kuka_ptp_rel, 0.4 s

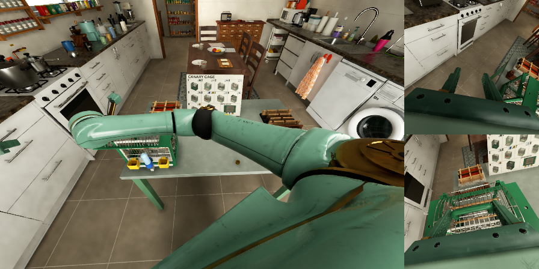R joints 73 -1 -77 75 63 -132 -39, 586 -25 331, 68 -40 -61, -51 -86 1, 90. L joints 84 60 -87 101 55 -57 -104, 628 331 375, 82 0 -57, 0 -100 1, 50. Torso joints 438. Base. Head -33 47. Camera 103 -42 695, 57 -36 -74, -54 -84 0

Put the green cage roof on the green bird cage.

R: PTP_REL {A1 2.98, A2 1.51, A3 -2.10, A4 -8.17, A5 -5.17, A6 14.49, A7 -10.35}
R: GRIP(80.4)
L: PTP_REL {A1 0.00, A2 0.05, A3 0.01, A4 0.05, A5 -0.01, A6 0.00, A7 0.01}
